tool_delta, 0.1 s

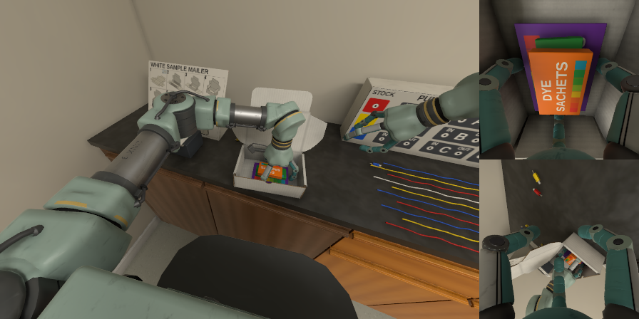R 371 313 401, -34 80 50, -35 39 -85, 64, tips 0 -40 147, 35 20 147, -34 20 147. L 126 469 373, 0 100 -1, -31 1 95, 111, tips 0 64 146, 55 -32 146, -55 -32 146. Base. Head 13 46. Camera 485, 0 72 70, 100 0 0

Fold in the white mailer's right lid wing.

R517457540501500500499t500500500i500500500m500500500 L501500506499500500501t500500500i500500500m500500500 B500500500
